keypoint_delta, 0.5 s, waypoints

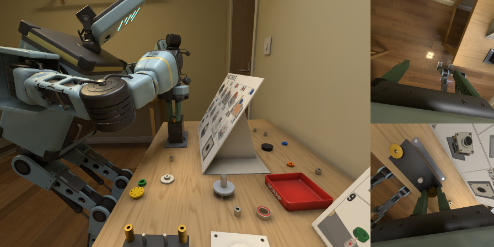R -51 181 646, -1 100 1, 89 1 -46, 23. L -63 49 1125, 0 100 0, -5 0 -100, 110. Base. Camera 297, -1 30 95, 100 5 0

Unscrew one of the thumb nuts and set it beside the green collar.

R501500500501501469495501532 L500500499501500500501500500 B500500500
